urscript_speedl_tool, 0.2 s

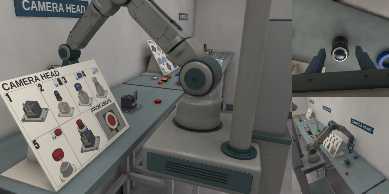R -315 350 1019, -1 100 -1, 1 1 100, 62. Base. Camera 409, 0 30 95, 100 -1 0

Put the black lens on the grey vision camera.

speedl(in_tool([0.001, 0.002, 0.027, 0.00, 0.00, 0.00]), a=5)
rq_move(111)
set_base([0.000, 0.000, 0.00])
